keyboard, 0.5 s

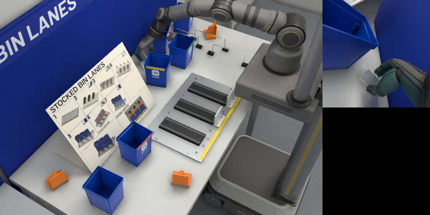R -83 1113 1333, 0 100 0, -91 0 -40, 27, tips 12 20 105, 17 59 105, 4 59 106. Base. Camera 1159, -1 74 68, 100 1 0

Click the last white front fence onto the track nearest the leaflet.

> x12 thumb 0 6 0 index 0 -7 0 middle 0 -8 0
